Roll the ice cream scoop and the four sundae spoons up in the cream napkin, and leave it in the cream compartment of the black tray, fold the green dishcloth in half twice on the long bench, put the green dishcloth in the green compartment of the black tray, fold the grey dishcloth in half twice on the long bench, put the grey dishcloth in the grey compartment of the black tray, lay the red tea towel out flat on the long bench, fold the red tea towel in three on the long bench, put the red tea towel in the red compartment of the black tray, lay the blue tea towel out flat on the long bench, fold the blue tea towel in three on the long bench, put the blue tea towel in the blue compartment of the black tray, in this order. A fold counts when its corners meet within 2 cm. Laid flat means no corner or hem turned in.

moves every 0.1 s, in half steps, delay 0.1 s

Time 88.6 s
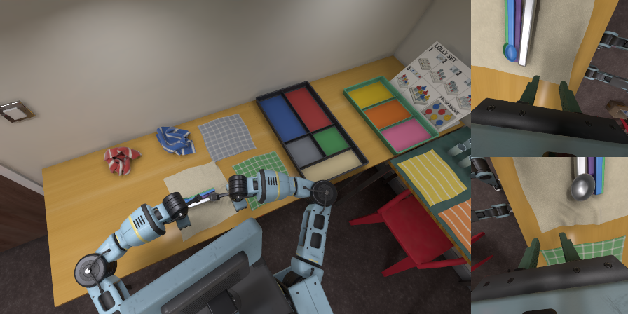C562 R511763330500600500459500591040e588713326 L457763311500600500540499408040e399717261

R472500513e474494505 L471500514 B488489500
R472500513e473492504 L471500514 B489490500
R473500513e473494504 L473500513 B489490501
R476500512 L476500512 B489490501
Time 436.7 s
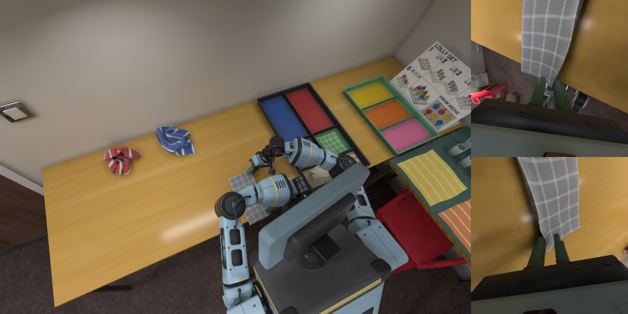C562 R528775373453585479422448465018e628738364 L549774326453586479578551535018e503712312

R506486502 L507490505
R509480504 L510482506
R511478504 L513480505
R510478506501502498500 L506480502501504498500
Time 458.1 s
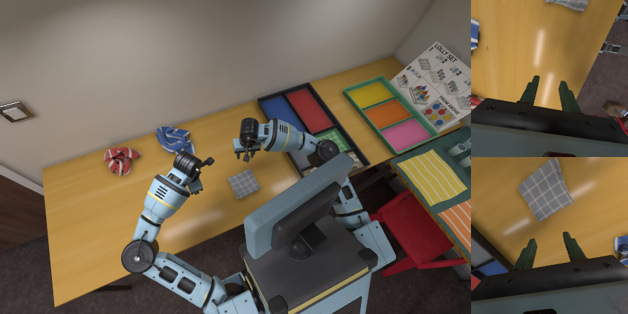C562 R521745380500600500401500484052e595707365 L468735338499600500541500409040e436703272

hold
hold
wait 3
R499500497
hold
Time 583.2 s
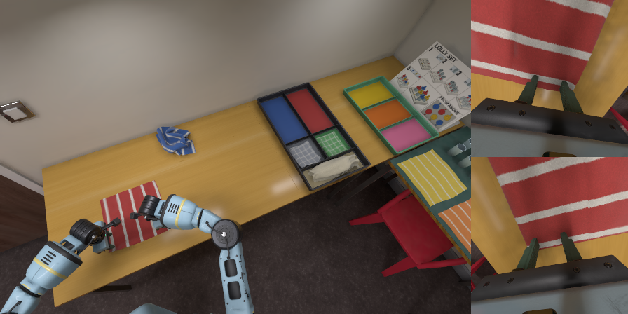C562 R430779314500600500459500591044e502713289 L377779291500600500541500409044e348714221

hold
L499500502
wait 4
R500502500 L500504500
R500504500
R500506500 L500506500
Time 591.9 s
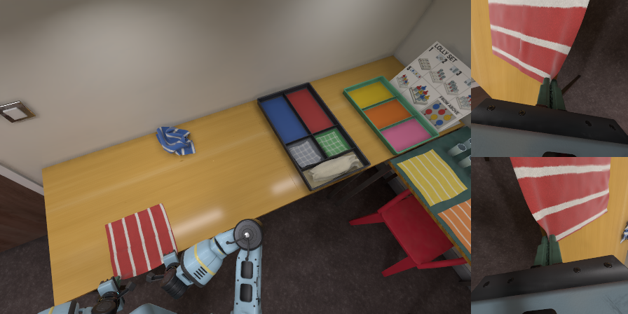C562 R446778279477583551466445576002e521705288 L393778255477583550534555424002e337704206

R498474506490500494500 L498476506489500496500
R495470507485500494500 L496472509488500493500e496474481
R496470509483500493500e514478491 L496472509484500492500e496478481
R496468511483500493500 L496472509482500491500
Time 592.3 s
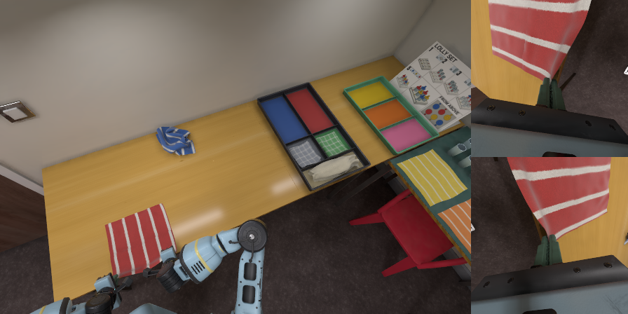C562 R445772280481588543464453581002e523702286 L392773256480588543536548420002e336701204

R495470513481500493500 L495472513481500493500
R494474515480500490500 L493474517481500493500
R493476517480500490500 L493474517480500490500
R492476516479500492500 L492474516480500490500
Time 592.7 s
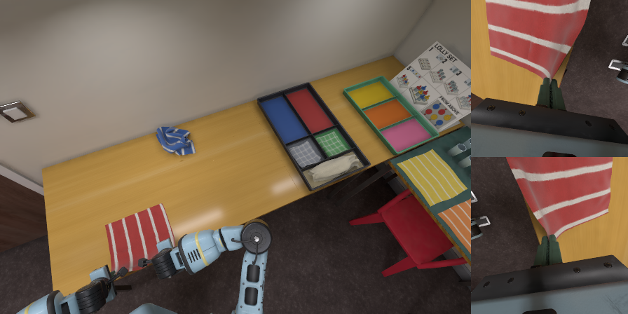C562 R444766283487594530461467586002e525699285 L392767259486594530538533414002e336698202

R493476517479500492500 L493474517480500490500
R495476519482500491500 L495478518481500493500
R494480515486500492500 L494482515485500494500
R497486507489500496500 L494488510489500496500
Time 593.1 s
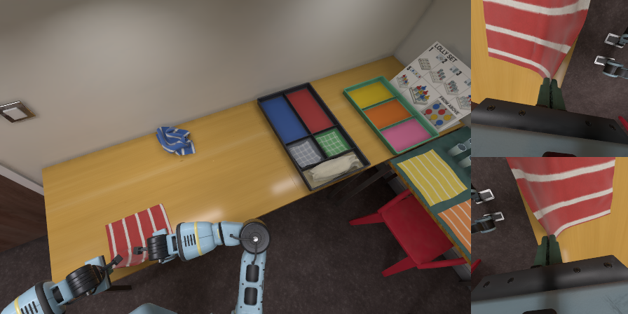C562 R443760287493598516460482590002e523698285 L390761263492598516540518410002e337698203

R499494504 L496492505
R499498502498500499500 L499498502498500499500
L500500500
hold
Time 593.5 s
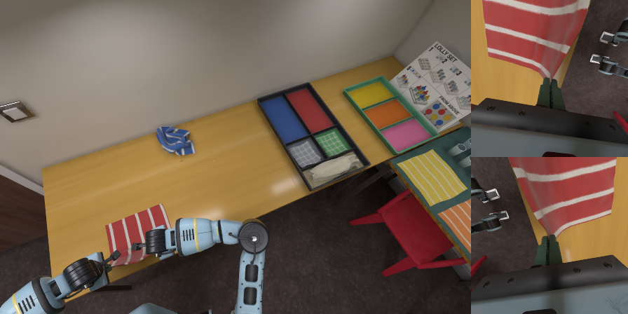C562 R442759288494599512459486590002e522699285 L389760264494599513540514410002e337698204

hold
B501500500
B510500500
B524500500
B539500501
B550501501
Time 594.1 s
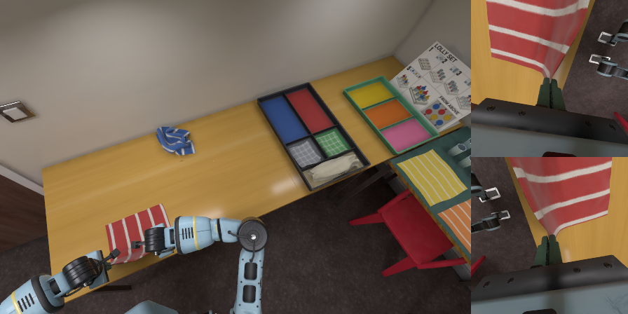C562 R441759291494599513460485590002e520698289 L388759267494599513540515410002e335698208

B553501501
B550500500
B540500500
B524500500
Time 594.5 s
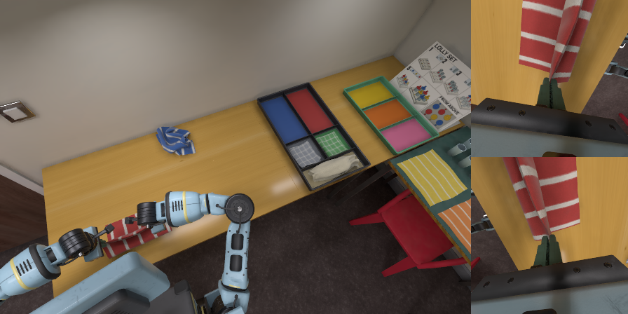C562 R431759312494599512459486590002e511699309 L378760288494599513541514410002e326699227

B508500500
hold
hold
hold
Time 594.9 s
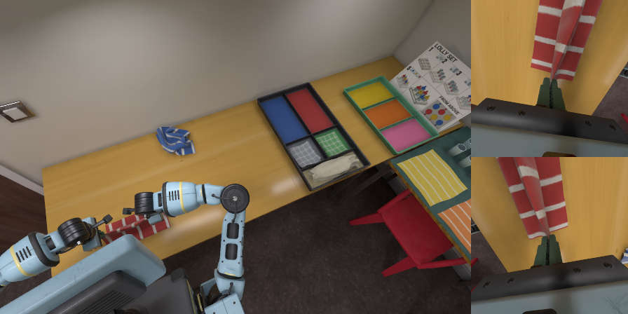C562 R429759317494599513459486590002e508699315 L376760294494599513540514410002e324699233

hold
hold
hold
hold
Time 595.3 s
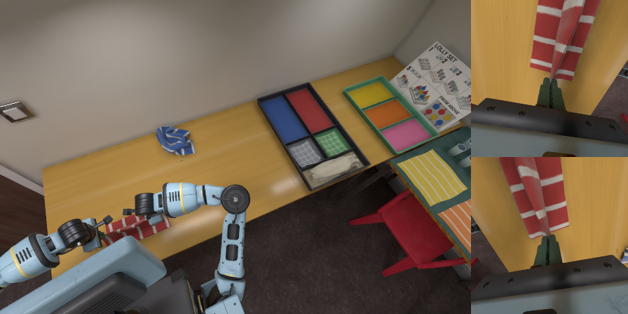C562 R429759317494599513459486590002e509698315 L376760293494599513540514410002e324699233

hold
hold
R499504504494500498500 L499504504494500498500
R498506506491500496500 L497506507491500496500
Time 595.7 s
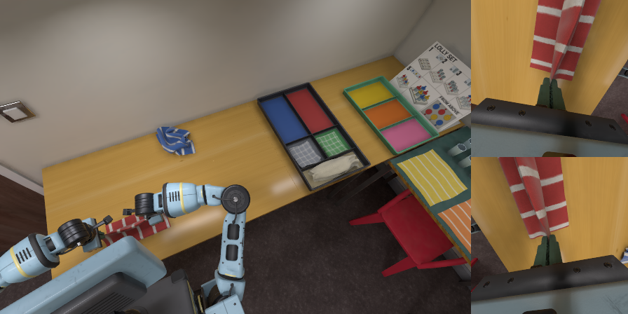C562 R429759317494599512459487590002e509698315 L376760293494599512540514410002e324699233

R496512511485500494500 L496510511486500492500
R495516513480500490500 L495514513480500490500
R494518515478500489500 L494516515478500491500
R494518515478500489500 L494516515478500491500
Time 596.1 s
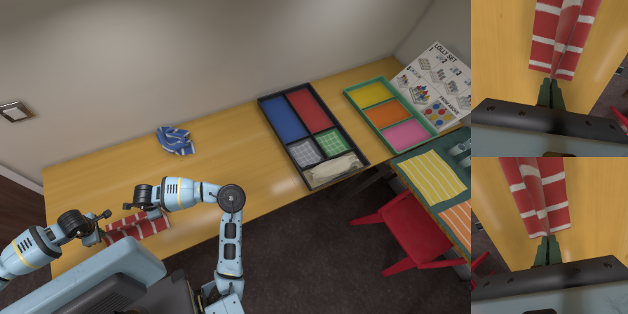C562 R428762320500600500459500591002e505701316 L375763296500600500541500409002e325701236

R495520513479500492500 L494514515478500489500
R495520513479500492500 L494516515478500489500
R492518514478500489500 L496518516479500492500
R492518514478500489500 L497520514479500492500
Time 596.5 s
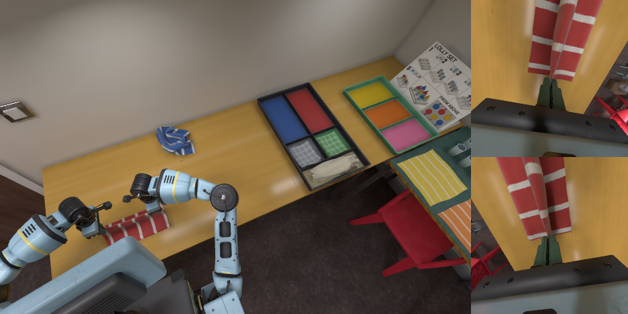C562 R426766323507598484460518590002e499707318 L373766299507598484540482410002e328706242

R495520513480500490500 L495520513478500491500
R496520511480500490500 L493520512478500489500
R496520511478500489500 L493518512480500490500
R495518513478500491500 L493518512479500492500
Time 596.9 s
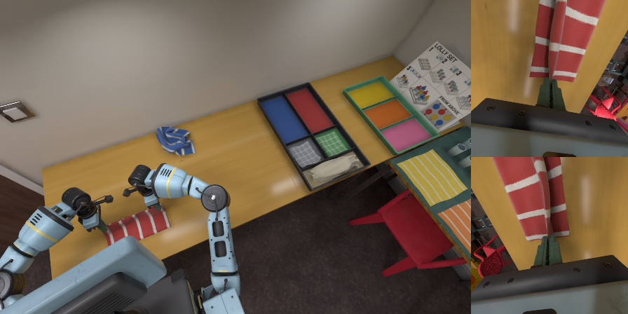C562 R425770326514594468462535586002e491712319 L372770302514594468538465414002e333712248

R496518511479500492500 L494518510478500491500
R496518511480500490500 L496520509478500491500
R496518511478500489500 L496520509479500492500
R496514509480500490500 L495520507479500492500
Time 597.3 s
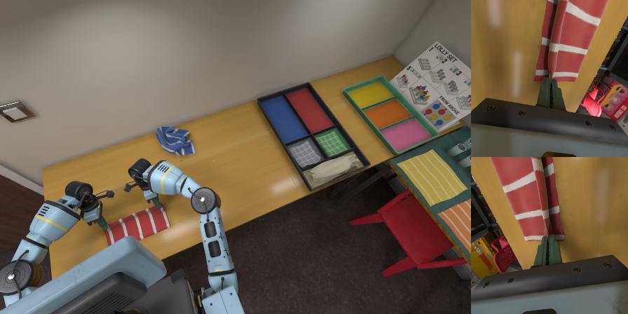C562 R424774328521586454465551579002e482719318 L371774304520586453535449422002e340719255

R497512507484500492500 L495516507483500493500
R497510503489500496500 L499510504488500493500
R498506499494500498500 L501504503
hold
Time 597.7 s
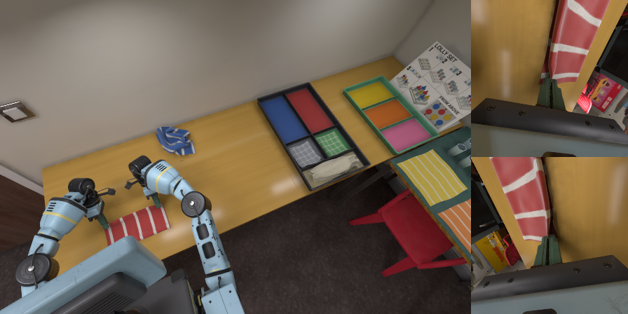C562 R423777330524579444468561572002e473724316 L370777306525579444532439428002e348725260

R500500500
hold
R500500500498500499515 L500500500500500500514
R501500498498500499505 L501498498500500500505
R501498496500500500508 L501496496500500500508
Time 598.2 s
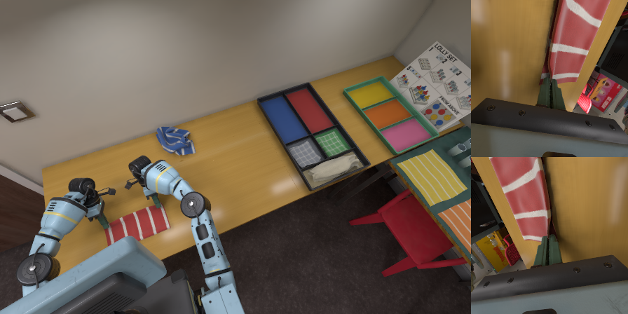C562 R423777330525579444468561572004e472725316 L370777306525579444532439428004e349725260

R502496494 L502494494
R504496495500500500505 L502496494500500500505
R504496495 L502496494
R501494496 L501496496
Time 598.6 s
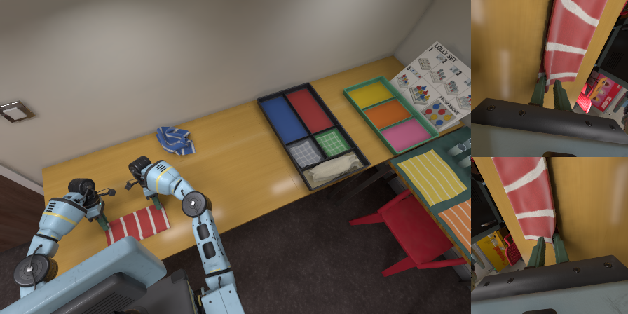C562 R424776329525579444468561572018e474724316 L371776305525579444532439428017e347725260

R497486503 L498486506
R493478512500500500505 L494476515500500500505
R490460520506500502500 L488460521504500501500
R487446523511500504506 L483448521510500506506e512458502
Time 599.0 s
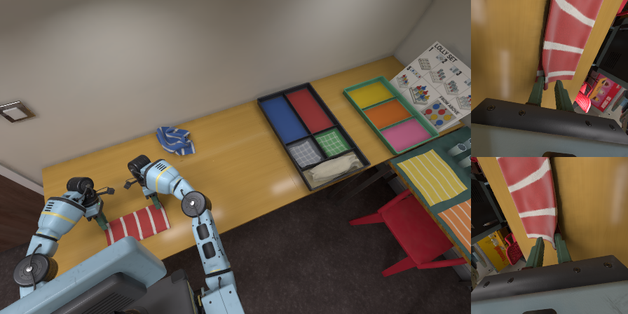C562 R423773329525579444468561572023e472723316 L370773306525579444532439428022e348723260

R486436518519500507500e493478495 L480438514518500509500e488440487
R486438509522498511506 L480438503522502511500
R489448500523492513500 L475446492524504509500
R493462491520484514506e535436499 L474454484523508507500
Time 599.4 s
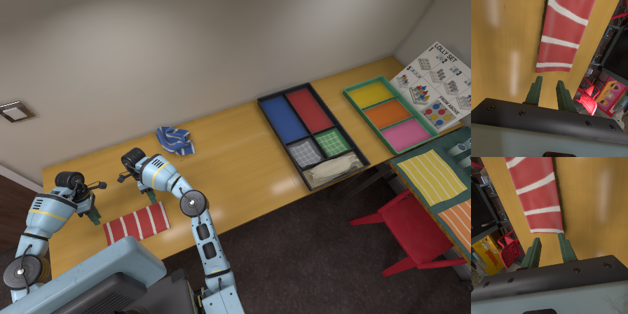C562 R420760333521586454464550579035e473717315 L366761309520586454535450421028e346713258

R495472485519478516500e535436499 L471460476523512507500
R496474483519474516505 L470466471523512507504
R494474483518474515500 L472466468523512507500
R494474483518476515506 L473466466523512507500
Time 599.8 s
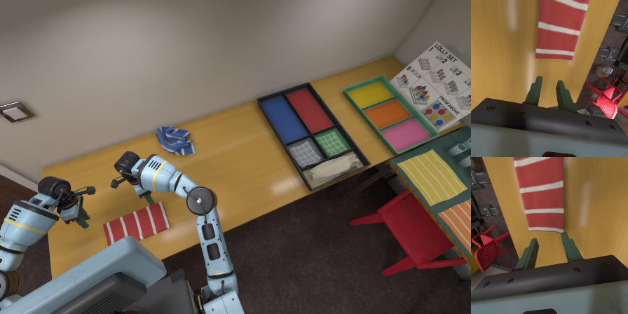C562 R419753330516594471447533578045e481705315 L360752304512594469531467411030e334703247

R496474481519476516500 L473464466523514507500
R497474480519474516506 L474464466523514507500
R495474479518474514500 L475464465523512507500
R495474481518476514500 L475468465521512506500
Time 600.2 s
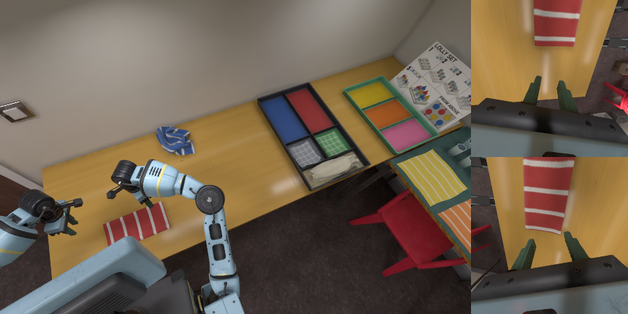C562 R418748326508599487430515570057e488700315 L354744297504599486523485404032e324697233

R495480485515480512500 L479474472518510505503
R497486490510486508500 L484480481512508502500e483490461
R498494495505492504500 L493490491506504500494
R498498499501498503505 L497498497
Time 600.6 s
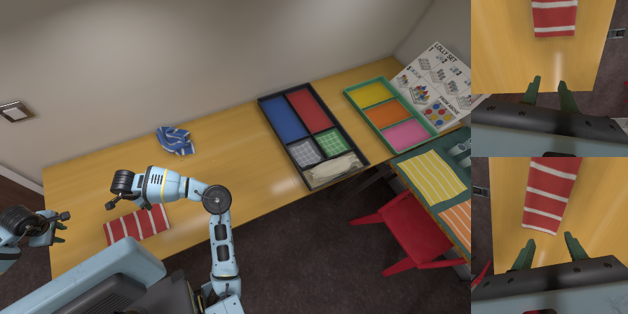C562 R417743323501600499420501559057e493696314 L350738290500600499516499401035e318695222

hold
hold
R500500500500500500497
hold
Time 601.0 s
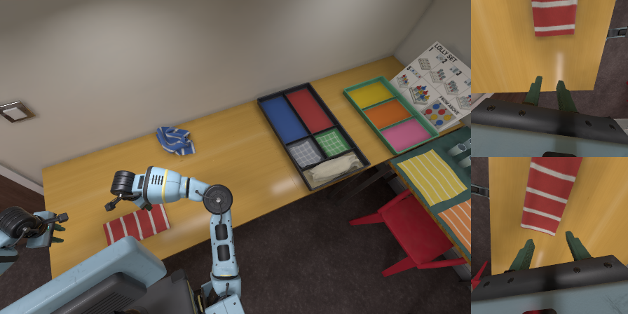C562 R417743323500600500419500559062e493696314 L350738290500600500516500401030e318695221

hold
B499500500
B491501500
B476502500
B460504501
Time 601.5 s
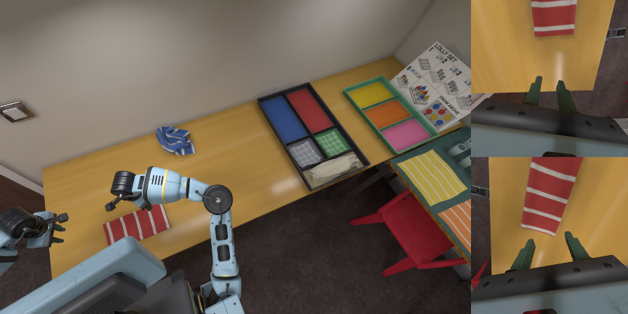C562 R417743322500600500419500559059e494696313 L350738289500600500516500401030e318695219

B450505501
B447506501
B452505501
B463504501
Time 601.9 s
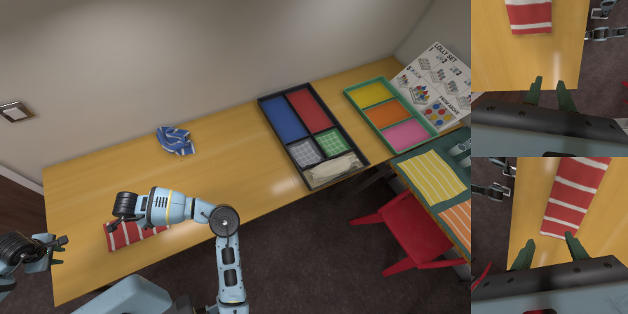C562 R423743302500600500419500558059e500696294 L356738269500600500516500401030e324695200

B479502501
hold
hold
hold
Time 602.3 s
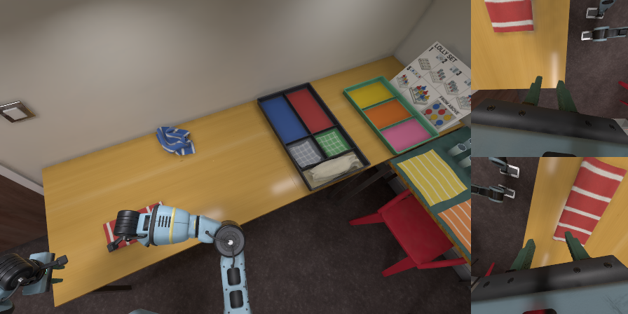C562 R427742291500600501419499558059e503696284 L359738258500600500516501401030e328695189

hold
hold
hold
hold
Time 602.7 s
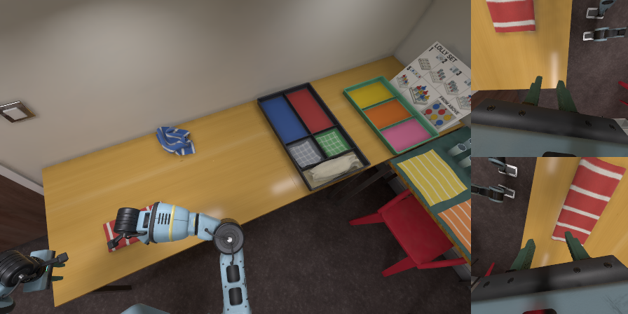C562 R426743293500600500419500558059e503696285 L359738259500600500516500401030e327695190

R492506503500492500503
R484514507500484500508
R479522511500474500500
R475528514500468500504
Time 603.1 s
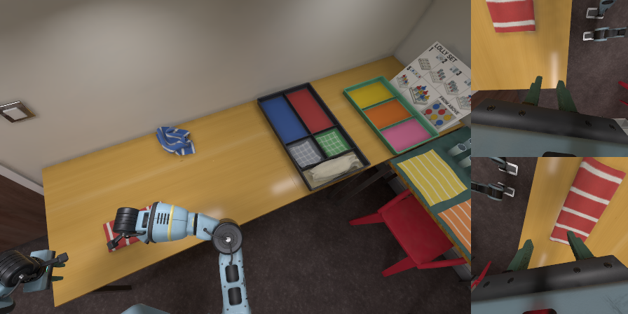C562 R425744293500600500415500553067e501697285 L359738259500600500516500401030e328695190

R472528517500466500500
R471528519500464500505
R471526519500464500500
R470528516500464500505
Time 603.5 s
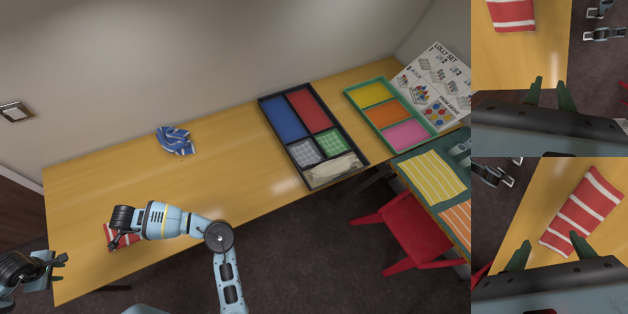C562 R419750297500600500405500530076e495702285 L359738259500600500516500401030e328695190

R469528518500464500500
R471528519502464501504
R472528517502464501500
R472528517500464500504
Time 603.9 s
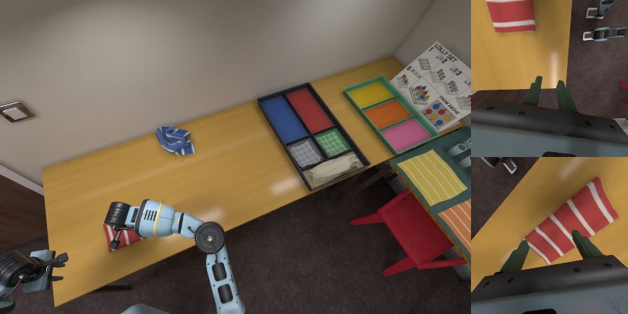C562 R412756301500600500400500503085e488707285 L359738259500600500516500401030e328695190

R473532515500464500500
R475538514500466500500
R476548517500470500500
R476556518502472501500
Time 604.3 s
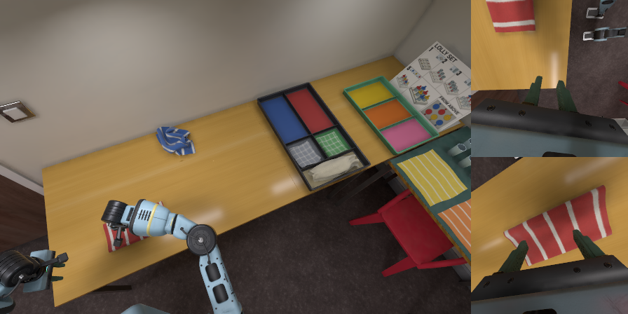C562 R406763304500600499403500476089e481712284 L359738259500600500516500401030e328695190

R480552514502478501500
R486538509500486500500
R492518505500492500500
R497506501
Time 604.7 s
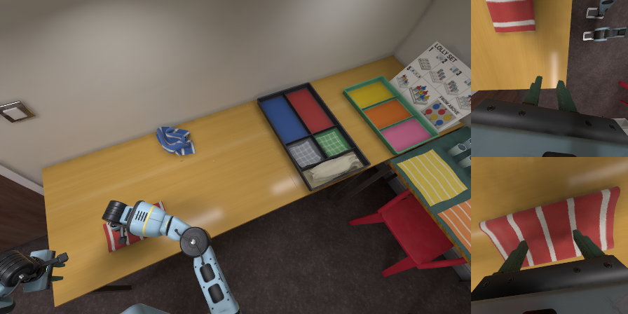C562 R402774307501600499408500460089e475719282 L359738259500600500516500401030e328695190

hold
hold
R500506500
R497514501
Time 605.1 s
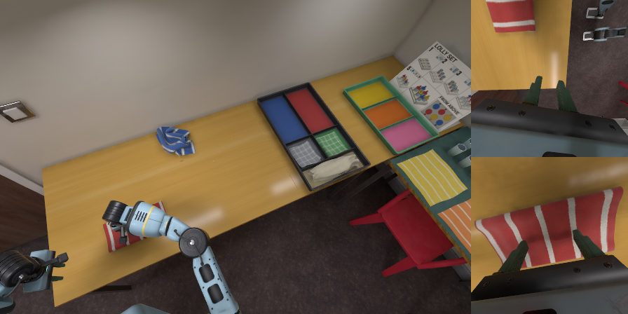C562 R402775307500600500409500459089e475719282 L359738259500600500516500401030e328695190

R498518499
R500518500
hold
R500504500
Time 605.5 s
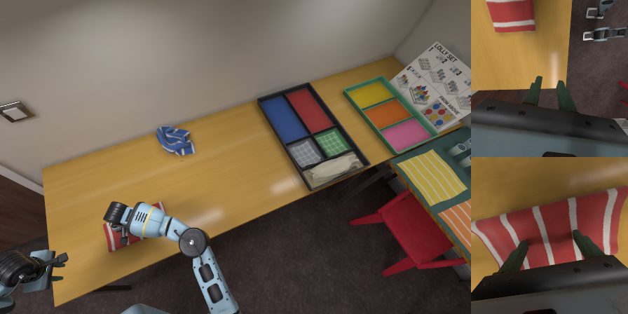C562 R401778307500600500409500459089e474721282 L359738259500600500516500401030e328695190

hold
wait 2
R500502500
R500504500
R500506500
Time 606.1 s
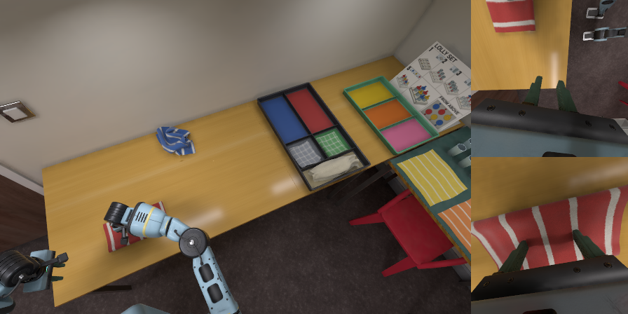C562 R401779307500600500409500459089e474721282 L359738259500600500516500401030e328695190

R502504501501502503500
R503504499501506503500
R504506500500512500500
R509506499498518499500
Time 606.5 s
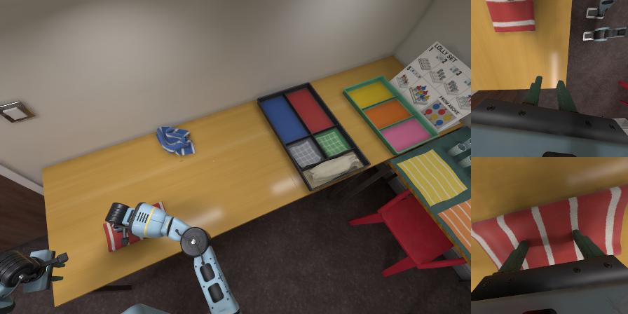C562 R402779307499600500408499462089e475722283 L359738259500600500516500401030e328695190

R511504498498524499500
R513504499500526500500
R513504499500526500500
R513506499500528500500
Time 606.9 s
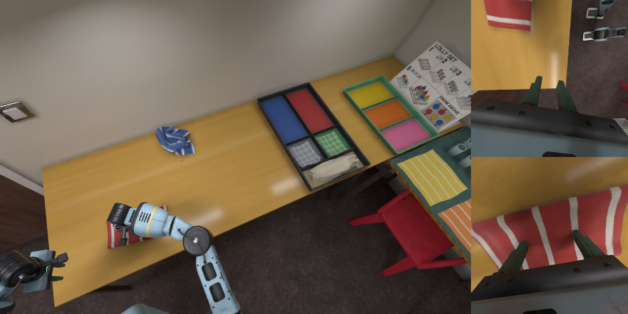C562 R404779307499600500402500478089e478721284 L359738259500600500516500401030e328695190

R513506499500528500500
R514504497498526499500
R512506496498526499500
R511506498500528500500
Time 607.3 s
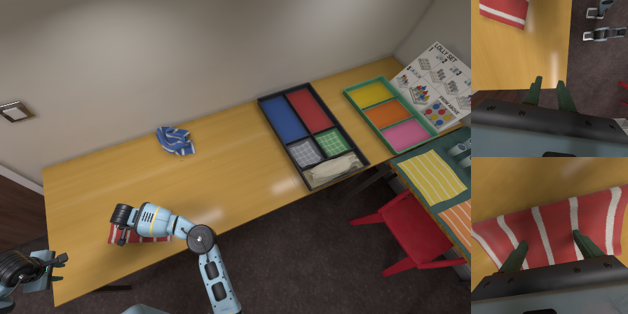C562 R406779306500600500400500497089e481721285 L359738259500600500516500401030e328695190

R513506499500528500500
R513506499498526499500
R513506499498526499500
R514506497500528500500
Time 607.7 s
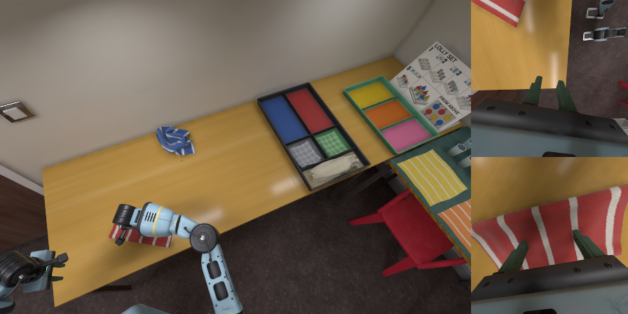C562 R409779306500600500401500517089e483720286 L359738259500600500516500401030e328695190

R514506497500528500500
R511504498500522500500
R509506499500516500500
hold
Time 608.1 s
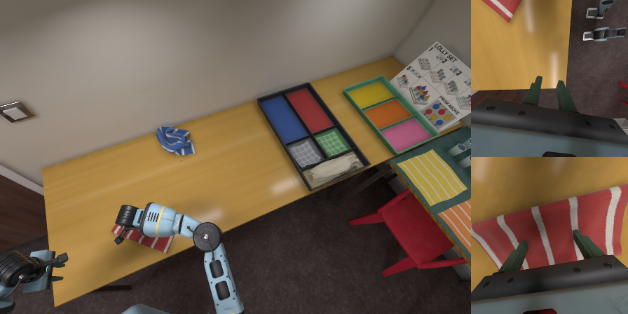C562 R411779305500600500406499534089e486720287 L359738259500600500516500401030e328695190

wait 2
R500504500
hold
R503506499500504500500
R505506498500508500500
R508504495498516499500
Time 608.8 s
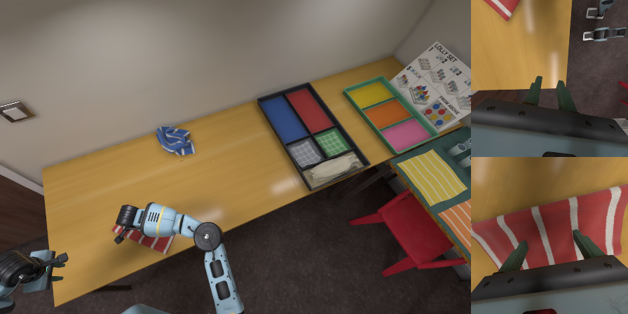C562 R411779305500600500407499536089e487720287 L359738259500600500516500401030e328695190

R511504494498522499500
R514504492500526500500
R516504491500526500500
R516506491500526500500
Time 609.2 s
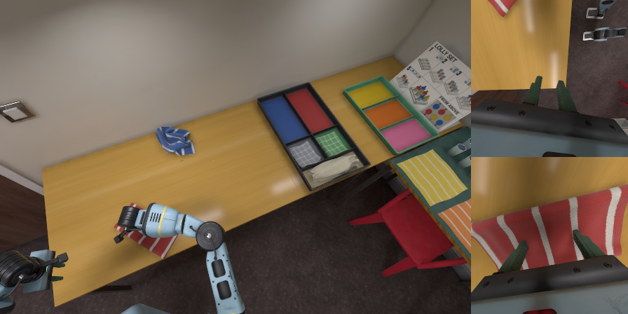C562 R413779304500600500413500550089e489719288 L359738259500600500516500401030e328695190

R514504492500528500500
R514504491500528500500
R514506491498526499500
R516504491498526499500
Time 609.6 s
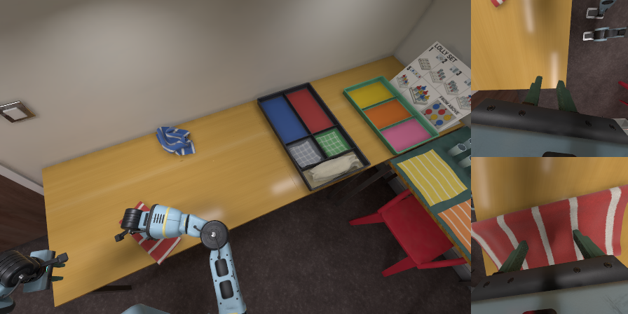C562 R416779302500600501425499566089e492719289 L359738259500600500516500401030e328695190

R516504491500528500500
R514506491500528500500
R514506491500526500500
R516506491499526497500
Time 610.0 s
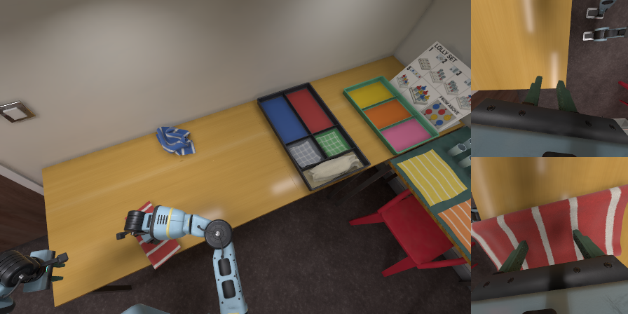C562 R419779300499600500439499579089e496718289 L359738259500600500516500401030e328695190

R516504491499526497500
R514504492500524500500
R510506495500520500500
R508506497500512500500
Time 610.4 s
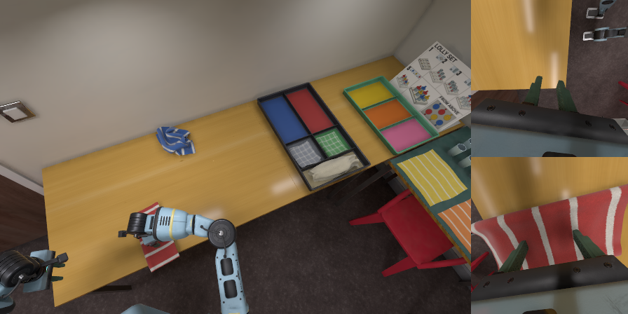C562 R422779298500600500454500589089e499718290 L359738259500600500516500401030e328695190

hold
hold
hold
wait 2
R503496497
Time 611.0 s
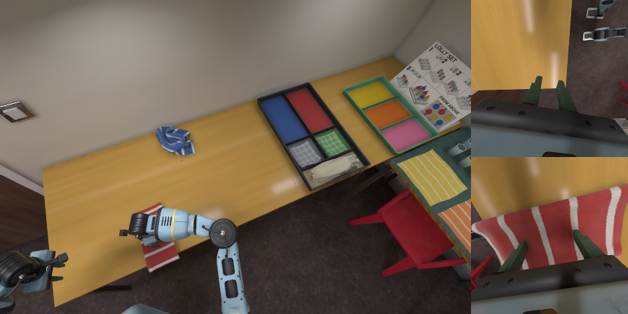C562 R423779298499600500459500591089e500718290 L359738259500600500516500401030e328695190

R505486491499500497495
R511478483503502499500
R516476470506500502492
R517482462507500503500
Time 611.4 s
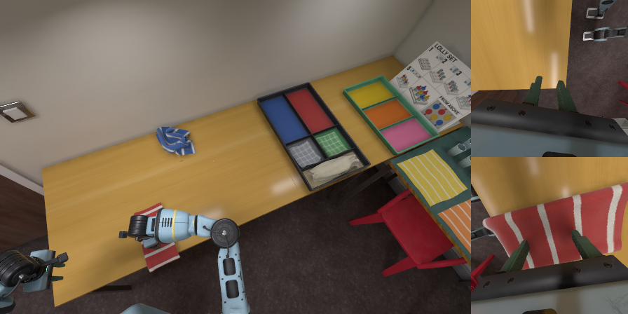C562 R425776295500600501460499591078e501716290 L359738259500600500516500401030e328695190

R517488457507500503492
R517492455507500503500
R520492454507500503500
R519494456510500506500
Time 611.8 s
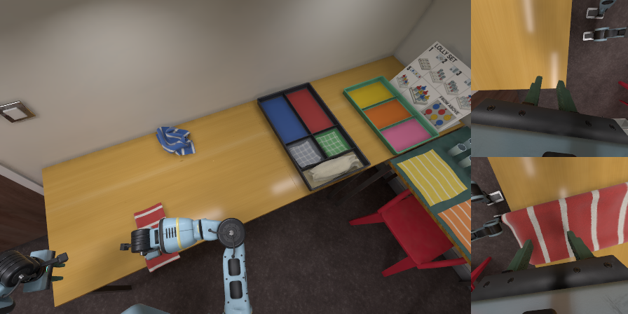C562 R429774286498600508459492591068e506713290 L359738259500600500516500401030e328695190

R518496460514500508500e520482497
R517498457515500506500e512478496
R515500456517500507503
R512510464519500507500
